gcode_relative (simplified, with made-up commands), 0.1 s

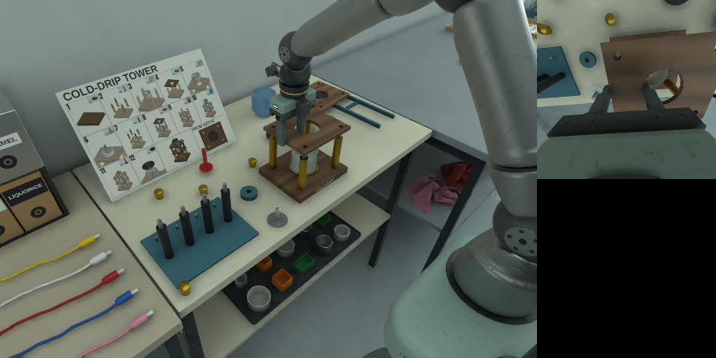R 571 16 161, 0 0 -100, 1 -100 0, 55. Base. Camera 30 561 690, 57 -49 -66, -65 -76 1

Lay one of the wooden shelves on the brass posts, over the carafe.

G91 G1 X-0.3 Y0.1 Z-2.6 A0.0 B0.0 C0.0 S44.9
